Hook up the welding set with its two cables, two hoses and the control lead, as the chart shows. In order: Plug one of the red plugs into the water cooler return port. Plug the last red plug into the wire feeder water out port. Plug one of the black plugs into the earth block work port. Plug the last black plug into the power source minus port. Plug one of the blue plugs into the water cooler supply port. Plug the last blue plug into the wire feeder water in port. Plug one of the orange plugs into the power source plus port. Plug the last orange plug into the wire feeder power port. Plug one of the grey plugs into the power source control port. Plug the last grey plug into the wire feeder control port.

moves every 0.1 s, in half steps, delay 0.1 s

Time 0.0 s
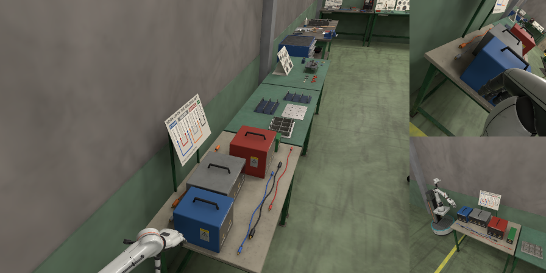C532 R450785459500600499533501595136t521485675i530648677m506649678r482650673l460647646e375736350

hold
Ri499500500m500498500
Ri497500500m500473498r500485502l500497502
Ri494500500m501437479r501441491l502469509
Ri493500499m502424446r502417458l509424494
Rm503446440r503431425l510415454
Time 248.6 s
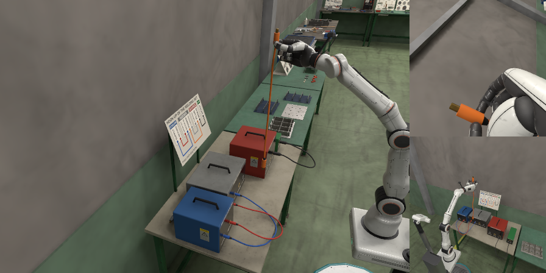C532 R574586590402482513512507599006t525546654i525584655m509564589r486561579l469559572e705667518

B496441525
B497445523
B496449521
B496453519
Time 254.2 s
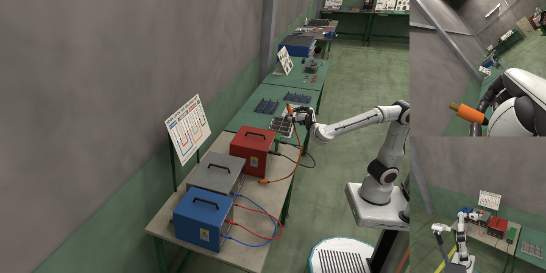C532 R613693617432523570569487571006t525546654i526584655m509564589r486561579l469559572e735667567

R542590528492516488500
R537588539493516486500
R532584545495514482500
R527584552493514482500
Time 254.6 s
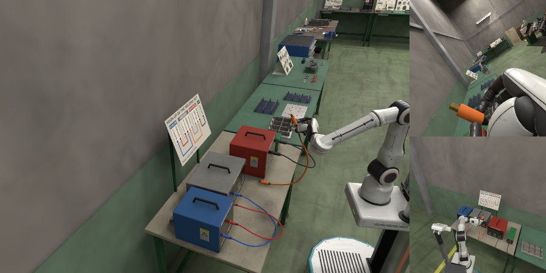C532 R623712623442530576576484564006t525546654i526584655m509564589r486561579l469559572e732667566

R523582556493514482500
R521582555493512482500
R521582551493512482500
R522586549493512482500
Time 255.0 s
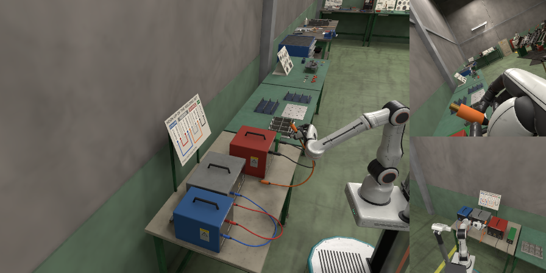C532 R629731635454540579578476557006t525546654i526584655m509564589r486561579l469559572e725667566

R520588544491510481500
R520588538481506483500
R520590533474500484500
R521592527470496484500
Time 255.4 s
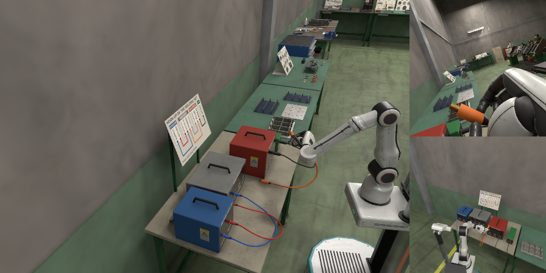C532 R634751644466551579579470554006t525546654i526584655m509564589r486561579l469559572e714669568

R520596520468496483500
R514594517470496484500
R509592519469496486500
R506582520470490489500
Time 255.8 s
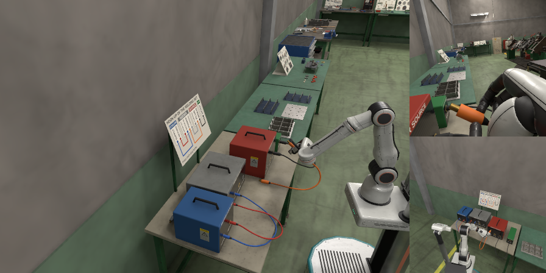C532 R638773649471570565574473562006t525546654i526584655m509564589r486561579l469559572e710670571

R504570521471482491500
R499562522471476491500
R496558524473474492500
R490554526474476495500
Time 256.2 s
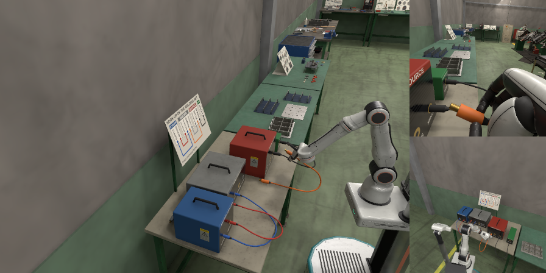C532 R638791653471584545565482574006t525546654i526584655m509564589r486561579l469559572e708671575

R488550527474476495500
R487546525477480492500
R487542520481486489500
R488532512484492486500
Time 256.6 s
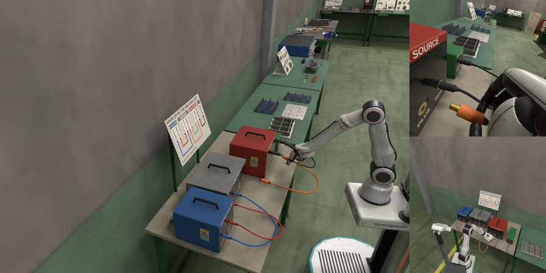C532 R636804657470592523551495586006t525546654i526584655m509564589r486561579l469559572e706673581

R490526509489498484500
R493520506493500486500
R494518504495500487500
R497512503495500491500
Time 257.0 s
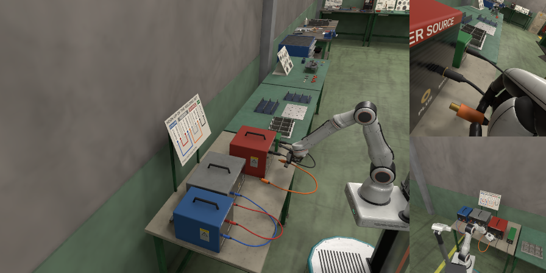C532 R634811659479597514548498588006t525546654i526584655m509564589r486561579l469559572e699676585

R497508501496500494500
R500502500
hold
hold
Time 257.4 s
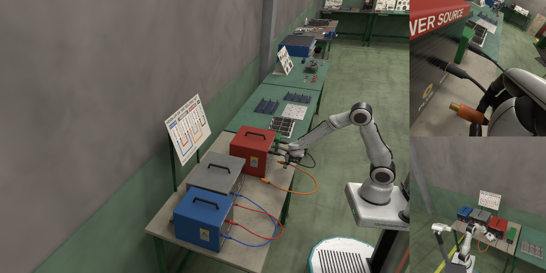C532 R633814659485598511548498588006t525546654i526584655m509564589r486561579l469559572e696678587

hold
R496498505
R491500511500498500500
R483502519
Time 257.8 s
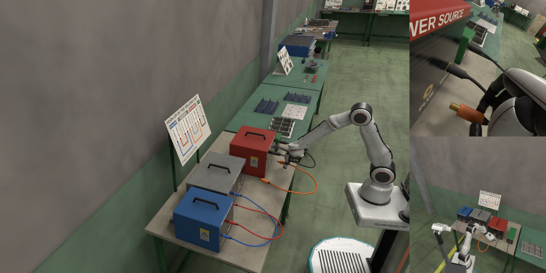C532 R633814660485598511547498588006t525546654i526584655m509564589r486561579l469559572e696678587

R476502524500498500500
R473502525501498498500
R477500522501498498500
R485498513500498500500
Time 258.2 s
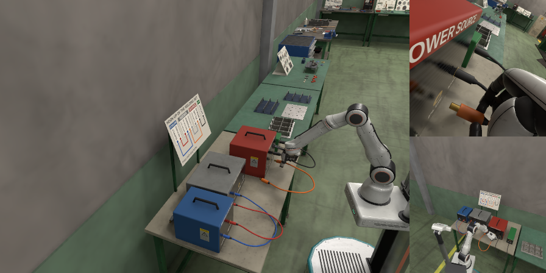C532 R628815665485598510546497589006t525546654i526584655m509564589r486561579l469559572e692681590

R493498506
hold
hold
hold
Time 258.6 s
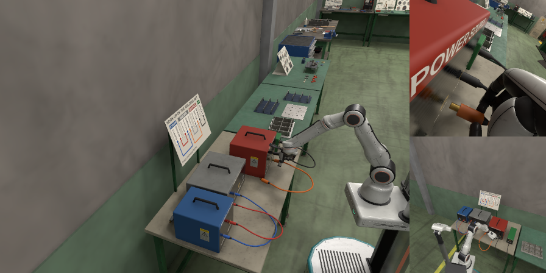C532 R626815667486598510545497589006t525546654i526584655m509564589r486561579l469559572e691683591

hold
R500498500
R497498501
R495498502499500497500
R492498503
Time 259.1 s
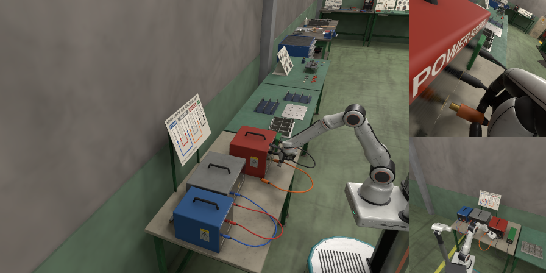C532 R625815667485598510545497589006t525546654i526584655m509564589r486561579l469559572e690683591

R489498504500500500500
R491498505
R491496505
R492496503
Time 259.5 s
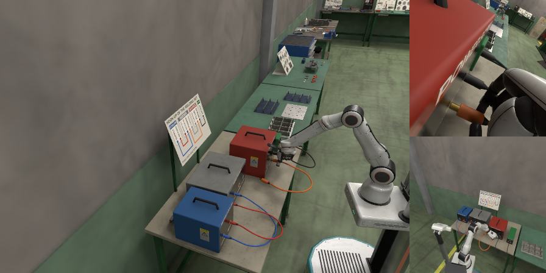C532 R623815668486599510545497589006t525546654i526584655m509564589r486561579l469559572e689684592

R492498503
hold
hold
hold
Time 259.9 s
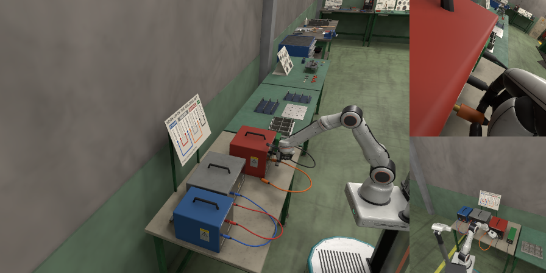C532 R621815669486599510545497589006t525546654i526584655m509564589r486561579l469559572e688685592

R497496501
R493496501
R490498502
R488498503
R489498504
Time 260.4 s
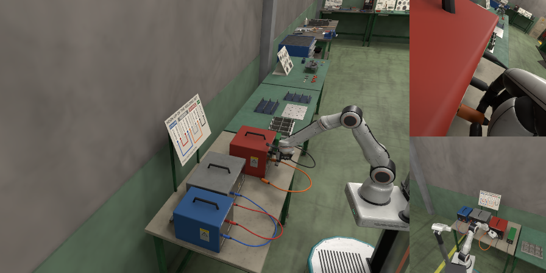C532 R621815669486599510545497589006t525547654i525584655m509564589r486561579l469559572e687685593

R489496504
R487496505
R484496506
R482496507
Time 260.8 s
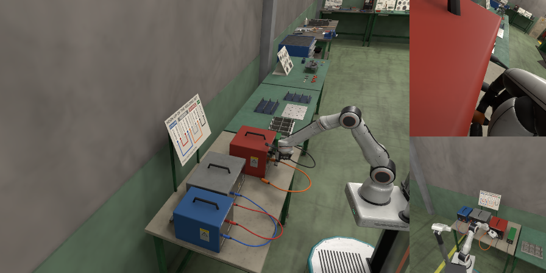C532 R620815670486599510546497589006t524547654i525585655m509564589r486561579l469559572e686686593

R480496506
R479496508t504519491
R477494507
R482496507
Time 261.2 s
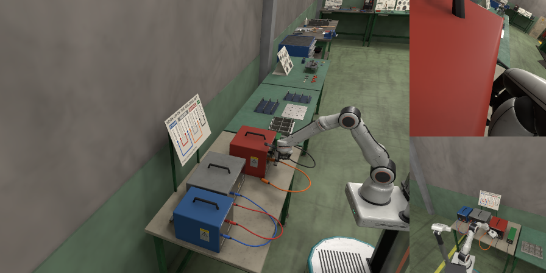C532 R618815670486598510546497589006t522547654i525585656m509564589r486561579l469559572e686687594

hold
hold
hold
hold
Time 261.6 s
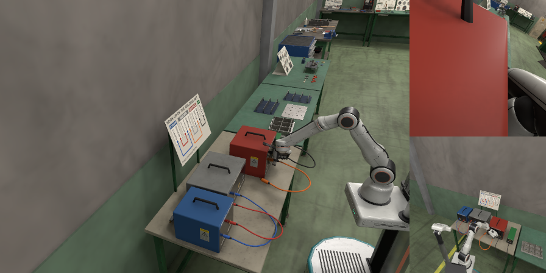C532 R616815671486598510546497589006t521547653i525585656m509564589r486561579l469559572e685688594

hold
R497496501
R498496499
hold
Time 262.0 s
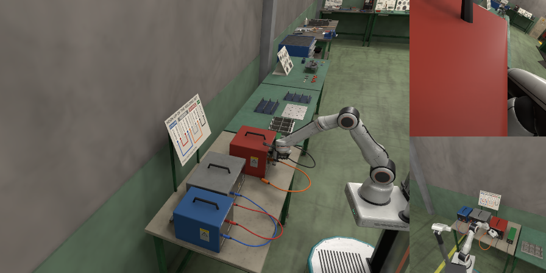C532 R616815671486598510545497589004t522548653i526584655m509564589r486561579l469559572e685688594

R500498500
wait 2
R503498499
hold
R503498497
hold
R505498498
hold
R506498496
hold
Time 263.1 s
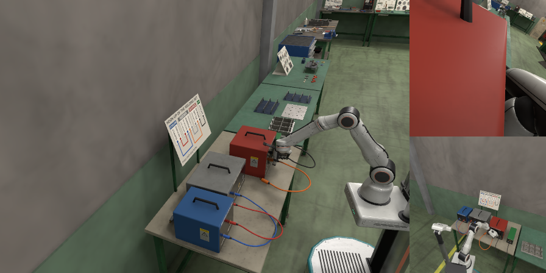C532 R617815671486599510545497589006t523547653i526584656m509564589r486561579l469559572e685687594

R508498497
hold
R509498495
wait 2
Rt502519492i504480490
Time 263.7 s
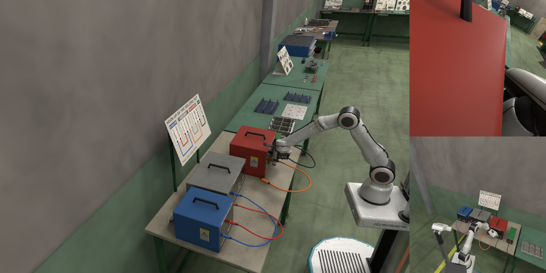C532 R617815670486599510545497589006t524547653i526584656m509564589r486561579l469559572e685687593

hold
hold
R498496499
hold
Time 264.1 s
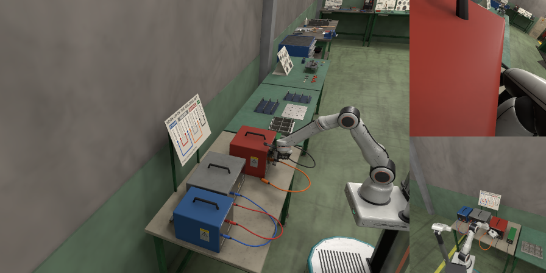C532 R618815670486599510546497589006t526547654i534584657m509564589r486561579l469559572e686687593

hold
hold
R499498497t499514494i495483490
Rt500504498i498496498
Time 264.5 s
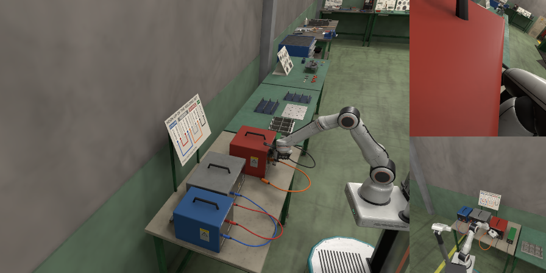C532 R618815670487599510546498589006t526547654i534584657m509564589r486561579l469559572e685687594

R499498497t500499500i501500500
Rt502499500i504501500
Rt501498500i502501500
Rt500498500i501501500
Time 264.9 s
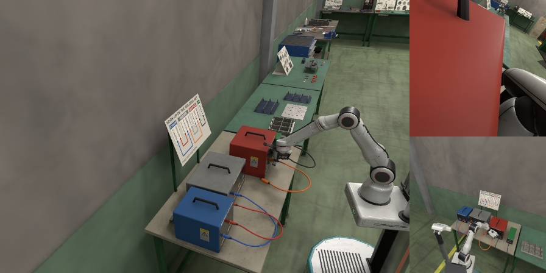C532 R617815670486599510545497589009t526545654i534587657m509564589r486561579l469559572e685687593

Rt499493500i498506499m500499505r500499502l500499502
Rt499495500i494508499m500499508r500499505l501497507
Ri492507499m500499508r500498505l501498505
Rt499500501i494502500m500500509r500497509l502497505
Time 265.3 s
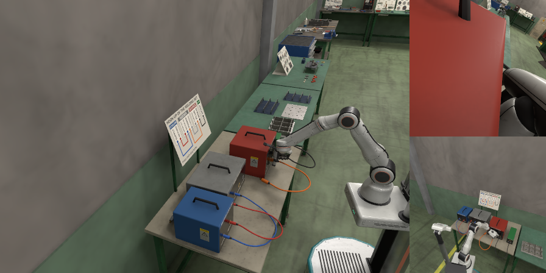C532 R617815670486599510545497589018t525539654i531594657m509563595r486560583l469557577e685687593

Ri497499500m500500508r500499505l501498504
Ri497499500m500499507r500501505l501498504
Rr500500503
Rr500500503l501500502
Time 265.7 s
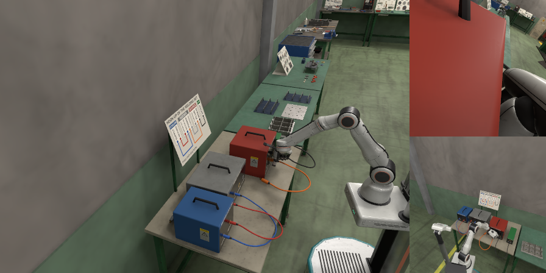C532 R617815670486599510545497589017t524539655i525594656m509562605r486559590l470554582e685687593

Rr500499502l500501502
R503496499t499496500i499503500r500499502
R507488499l500501501
R511476494
R514462489i500501500
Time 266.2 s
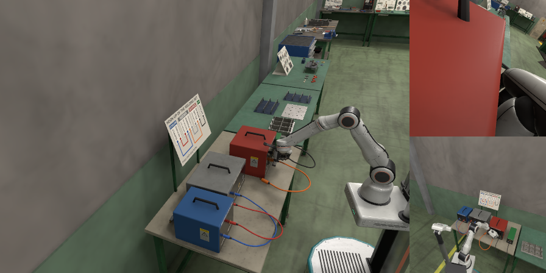C532 R617814670486599510545497589021t524537655i524596657m509561605r486557594l470555584e686686593

R510452478500502500500
R502448457502506501500
R489452436501514503500
R473474418503522503500
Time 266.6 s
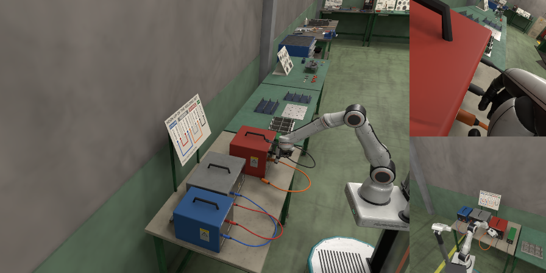C532 R619805665486598511547497588023t523535655i524597657m509561605r486557594l470555584e691682589

R460496408503526503500
R454510403502528505500
R453514404502530505500
R457528411502528505500
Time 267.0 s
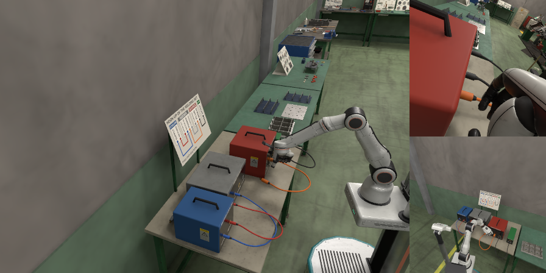C532 R611802647484597517563497578023t523535655i524597657m509561605r486557594l470555584e686683582

R460546418502526505500
R471562441
R482568466499504502500
R495560487
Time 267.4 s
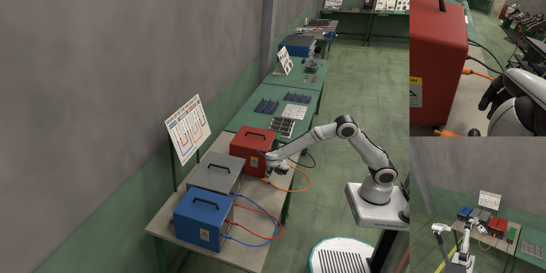C532 R602811631485596522575496566023t523535655i524597657m509561605r486557594l470555584e674692576

R500546496
R503528499
R502514501
hold
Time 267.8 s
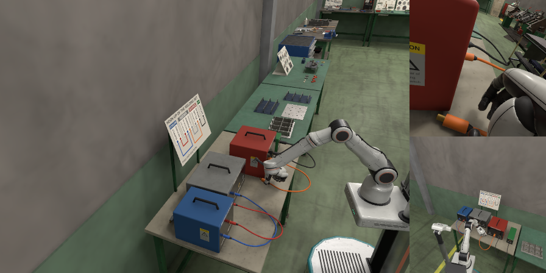C532 R601821629485596522576497565023t523535655i524597657m509561605r486557594l470555584e669697576

hold
hold
R499500502
R495500502498500499500
R491500505
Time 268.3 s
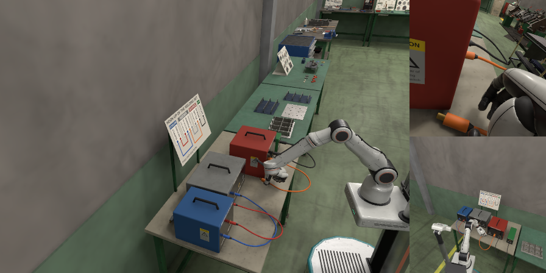C532 R601822629485596522575497566023t523535655i524597657m509561605r486557594l470555584e669697577

R491498505
R493500506
R493500506
R493502506
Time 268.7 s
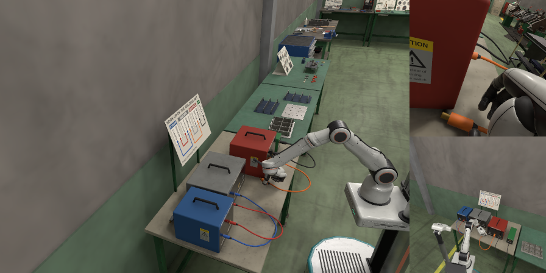C532 R599823630485597521576497565023t523535655i524597657m509561605r486557594l470555584e668699577

R494504504
R494506504
R497506503
R499508502
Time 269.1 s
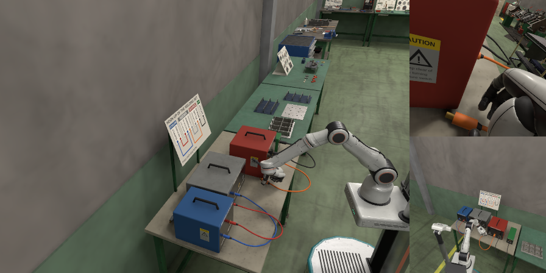C532 R597824631485597521576497565023t523535655i524597657m509561605r486557594l470555584e666701578

R502510501
R503510499
R503510499
R503508499
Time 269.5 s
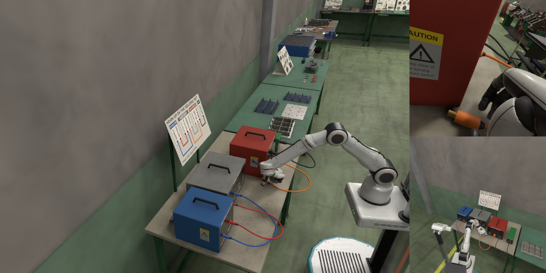C532 R597826631485597521576497565023t523535655i524597657m509561605r486557594l470555584e665702578

R502508501
R502510501
R502510501
R502510501
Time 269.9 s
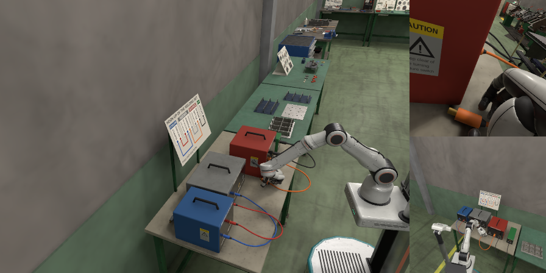C532 R597829631485597521576497565023t523535655i524597657m509561605r486557594l470555584e664703578

R502510501
R503510499
R503508499
R503512499
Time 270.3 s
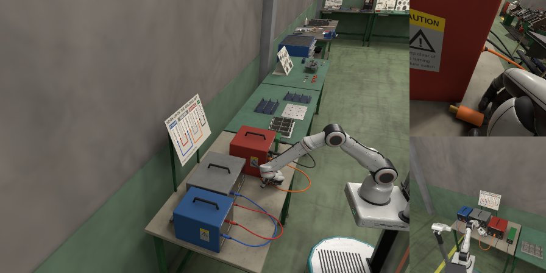C532 R597831631485597521576498566022t524536654i524597657m509561605r486557594l470555584e664704578

R502498501
hold
hold
hold
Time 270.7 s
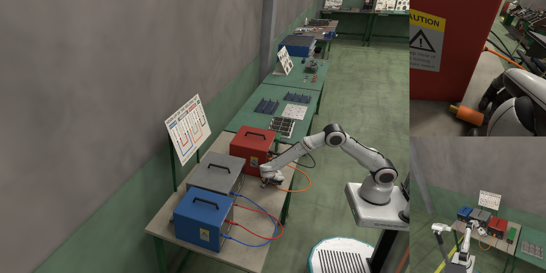C532 R597830631485597521576498566022t524536654i524598656m509561605r486557594l470555584e664704578

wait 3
Rt500503501i500497500
Rt501505500i501495500
Ri501495500
Rt500503500i500495500
R502500501i500495500
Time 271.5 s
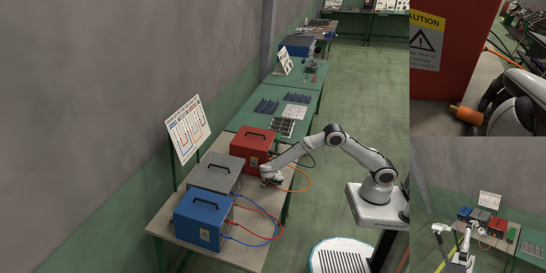C532 R597831631485597521576498565016t525540654i525593657m509561605r486557594l470555584e664704578

Rt500501500i501495500
Rt500502500i501495500
Rt500503500i501495500
Rt500500501i500495500
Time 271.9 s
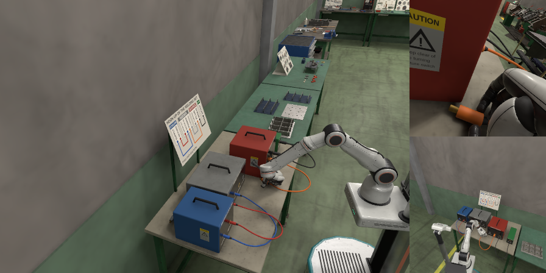C532 R597831631485597521576498566011t525542654i525587657m509561605r486557594l470555584e664704578

Rt500499500i500499499
Rt500507497i501493496m500500498r500500498l501500499
Rt501515494i502486492m500500495r500500496l501501496
Rt502521492i504481490r500500496
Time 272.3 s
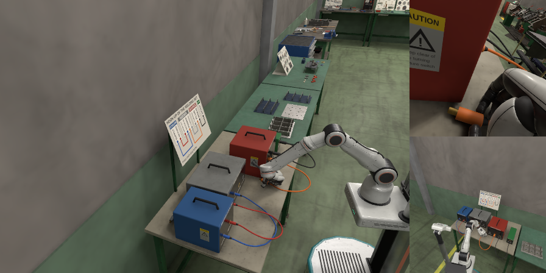C532 R597831631485597521576498566009t525543654i526584656m509561605r486557593l470555584e664704578

Rt502518493i503484491m500500495r500500496l501501496
Rt501515495i502486494m500500495r500500496l501501497
R503492499t501510497i500490496r500500496l501501497
R503486499503500503500t501509498i502491497m500500496r500501496l500501497
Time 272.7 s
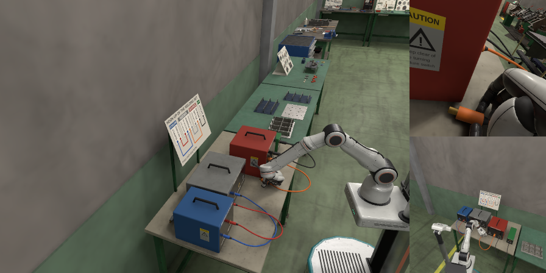C532 R597831631485597521576497566006t525545653i525583656m509562598r486557588l470557579e663704578

R503476499506500507500t501509497i502491496m500500496r500501496l500501497
R503468499507502508500m500500496r499501496l500501497
R503460497507502508500m500501496r499501496l500501497
R505458498510500507500t502511495i502488494
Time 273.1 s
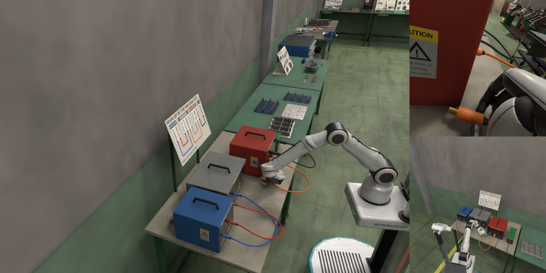C532 R597826631481595524576498565007t524545654i526584657m509562593r486558583l470558575e666701577

R504462500510500507500t502513495i502486493m500502498r500502498l500501498
R503474499506500505500t502515494i503484492
R502486501503500503500t502518493i503483491m500501499r500502499
R502494501t502520491i504481489r499502499
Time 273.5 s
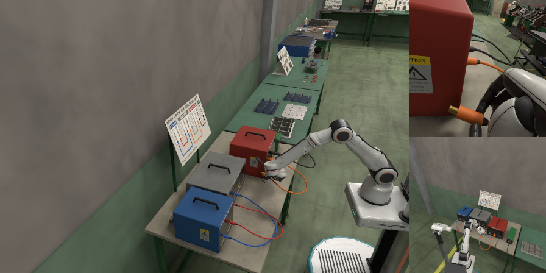C532 R597819631477592530576498565007t525545654i526583657m509564590r486560580l469560572e670696575

Rt502521491i503480489
Rt502520491
Ri500480488
R499496493
